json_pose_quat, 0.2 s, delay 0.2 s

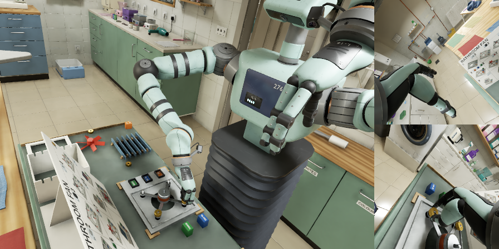R 370 -5 903, 0 -1 -100, 38 93 -1, 4, tips 5 29 103, 15 53 104, 5 38 52. L 510 268 1368, 0 0 -100, -100 0 0, 81, tips 13 10 103, 18 -89 104, 3 -90 105. Base. Camera 797 367 1512, -62 -60 -51, -75 65 14
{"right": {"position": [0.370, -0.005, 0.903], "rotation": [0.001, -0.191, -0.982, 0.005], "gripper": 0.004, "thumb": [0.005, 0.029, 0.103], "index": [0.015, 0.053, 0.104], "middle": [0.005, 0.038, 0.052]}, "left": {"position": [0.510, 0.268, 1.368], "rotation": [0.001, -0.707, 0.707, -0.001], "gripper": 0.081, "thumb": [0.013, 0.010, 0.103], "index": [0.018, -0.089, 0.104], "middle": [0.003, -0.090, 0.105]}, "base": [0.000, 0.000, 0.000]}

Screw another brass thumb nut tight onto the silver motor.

{"right": {"position": [0.372, -0.005, 0.903], "rotation": [-0.001, -0.213, -0.977, 0.005], "gripper": 0.000, "thumb": [0.027, 0.069, 0.076], "index": [0.020, 0.020, 0.084], "middle": [0.006, 0.038, 0.052]}, "left": {"position": [0.511, 0.268, 1.368], "rotation": [0.000, -0.707, 0.707, 0.000]}}
